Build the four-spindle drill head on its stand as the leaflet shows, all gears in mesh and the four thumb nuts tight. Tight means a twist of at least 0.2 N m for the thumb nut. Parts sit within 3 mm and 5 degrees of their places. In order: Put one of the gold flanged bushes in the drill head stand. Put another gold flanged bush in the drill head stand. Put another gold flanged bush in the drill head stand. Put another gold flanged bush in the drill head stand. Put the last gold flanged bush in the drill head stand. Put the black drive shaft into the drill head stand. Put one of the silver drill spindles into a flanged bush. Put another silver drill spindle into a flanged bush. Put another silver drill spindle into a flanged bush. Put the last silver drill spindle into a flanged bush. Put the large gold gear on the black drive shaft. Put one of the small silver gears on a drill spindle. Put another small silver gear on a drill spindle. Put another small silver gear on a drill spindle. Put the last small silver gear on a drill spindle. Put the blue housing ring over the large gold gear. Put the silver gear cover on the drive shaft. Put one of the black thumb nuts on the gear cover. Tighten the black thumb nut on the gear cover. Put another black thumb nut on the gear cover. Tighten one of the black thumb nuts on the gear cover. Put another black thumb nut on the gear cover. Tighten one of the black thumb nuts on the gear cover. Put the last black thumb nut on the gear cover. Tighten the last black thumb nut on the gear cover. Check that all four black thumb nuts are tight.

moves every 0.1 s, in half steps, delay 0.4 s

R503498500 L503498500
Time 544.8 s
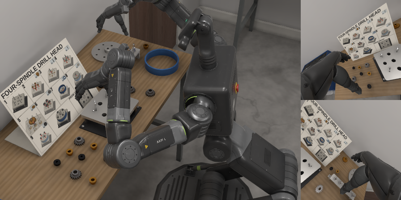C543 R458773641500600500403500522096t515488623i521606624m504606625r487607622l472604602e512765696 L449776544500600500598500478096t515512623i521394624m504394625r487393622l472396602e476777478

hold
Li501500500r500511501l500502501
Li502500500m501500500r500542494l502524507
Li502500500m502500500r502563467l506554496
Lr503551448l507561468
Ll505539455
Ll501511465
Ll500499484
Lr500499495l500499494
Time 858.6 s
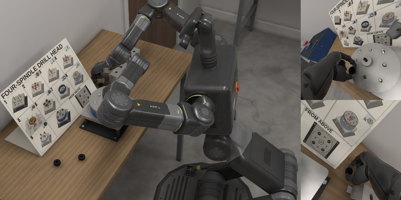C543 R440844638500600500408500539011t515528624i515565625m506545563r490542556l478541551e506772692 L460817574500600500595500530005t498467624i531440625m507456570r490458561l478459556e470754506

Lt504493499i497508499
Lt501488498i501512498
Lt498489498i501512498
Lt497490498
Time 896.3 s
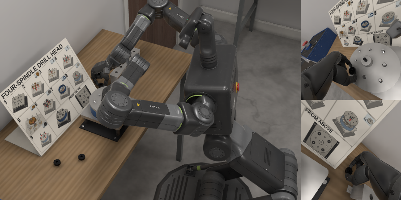C543 R440844638500600500408500539011t516529624i515565626m506545563r490543556l478541551e506772692 L460817574500600500595500530018t515476625i515430625m507457573r490460565l479461558e469755506

Lt501495499i501504499m500500499r500500499l500499499
Lt501490498i501507498m500500497r500500497l500500497
Li501507498l501500497
Lm500500497r500500497l501500497
Lm500500497r500500497l501499497
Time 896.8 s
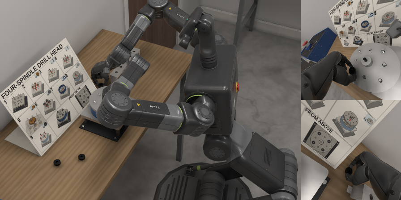C543 R440844638500600500408500539011t516529624i515565626m506545563r490543556l478541551e506772692 L460817574500600500595500530013t515473624i515434625m506456574r490460566l479461559e469755506

Lm500500497r500500497
Lm500500497r500500497l500500498
Rt500509497 Lm500500497r500500497l500500498
hold
Lt501491498m500500497r500499498l500499498
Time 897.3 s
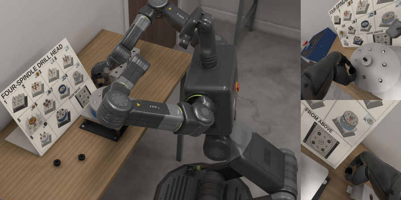C543 R440844638500600500408500539011t516529624i515565626m506545563r490543556l478541551e506772692 L460817574500600500595500530012t515472624i516434625m506456570r490460562l479461556e469755506

hold
Lm500500497r499499498
hold
Lm500499498r499499499l500499499
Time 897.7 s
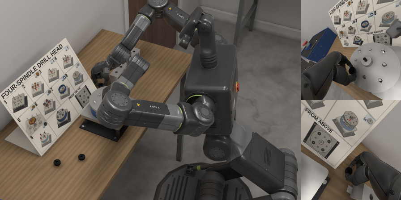C543 R440844638500600500408500539011t516529624i515565626m506545563r490543556l478541551e506772692 L460817574500600500595500530012t515472624i516434625m506456567r491460559l479460553e469755506

hold
hold
Lr500498499
hold
hold
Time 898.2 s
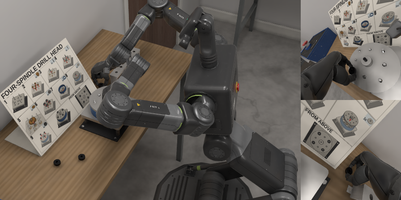C543 R440844638500600500408500539011t516529624i515565626m506545563r490543556l478541551e506772692 L460817574500600500595500530012t515472624i516434625m506455562r490458556l478459551e469755506

Lt501496499i501504499m500500501r500501501l500500501
Lt500504500i500496500m500500502r500502502l500501502
Lt500505500i500495500m500500503r500502503
Li499496500r500501503l501501502
Lt502502500m500500502l501500502
Lm500501502r500500502
Lt501499500i499501500
Lt500495499i500505499m500500502l500500501
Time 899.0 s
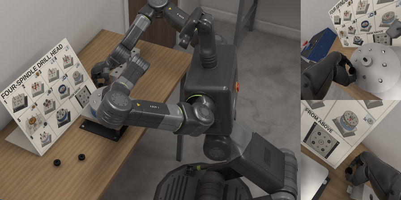C543 R440844638500600500408500539011t516529624i515565626m506545563r490543556l478541551e506772692 L460817574500600500595500530018t515475624i516431625m506455565r490459558l478459553e469755506

Lt500489499i501510499r500500501
Lt500487498i502513498
Lt498489498i502511498
Lt497490498m500500501
Lt496489497i503510497r500500501l500500501
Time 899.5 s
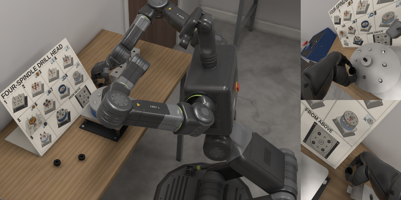C543 R440844638500600500408500539011t516529624i515565626m506545563r490543556l478541551e506772692 L460817574500600500595500530015t516474624i515432625m506456567r490459561l479459555e469755506

Lt496488497i504511497
Lt495487497i505511497
Lt495486498i505512497
Rt499509498i501490497 Lt496485498i504513497
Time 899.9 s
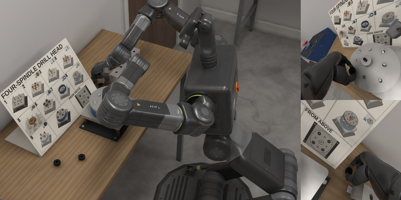C543 R440844638500600500408500539011t516529624i515565626m506545563r490543556l478541551e506772692 L460817574500600500595500530012t515472624i516435625m506456568r490459561l478459555e469755506

Lt498485498i503513497l501500500
Lt500485498i501512497
Lt496497500i503502500
Rt502510498 Lt495500500i504498500
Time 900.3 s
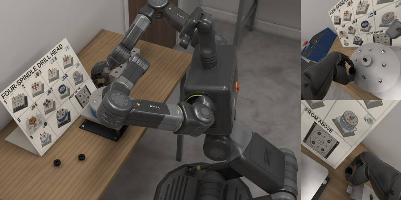C543 R440844638500600500408500539011t516529624i515565626m506545563r490543556l478541551e506772692 L460817574500600500595500530009t507470624i523437625m506456568r490459562l478459556e469755506

Lt496502500i504497500m500500501
Lt501505500i499494500
Lt509508500i492492500
Lt515508500i485492500
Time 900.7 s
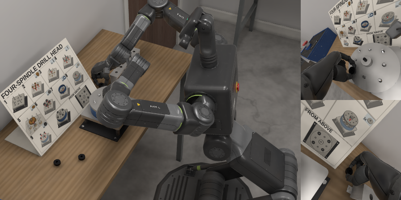C543 R440844638500600500408500539011t514528624i515564625m506545563r490543556l478541551e506772692 L460817574500600500595500530003t500466625i530441625m506456568r490459562l479459556e469755506

Lt516506499i486495500
Lt510500499i491501500
Lt504493499i497508499
Lt501488498i500512498
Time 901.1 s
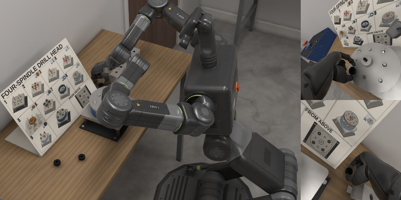C543 R440844638500600500408500539011t515528624i515564625m506545563r490543556l478541551e506772692 L460817574500600500595500530013t504472625i527433625m506456569r490459562l479459556e469755506

Lt498488498i501512498
hold
Lt497489498i503510498
Lt497489498i505511497
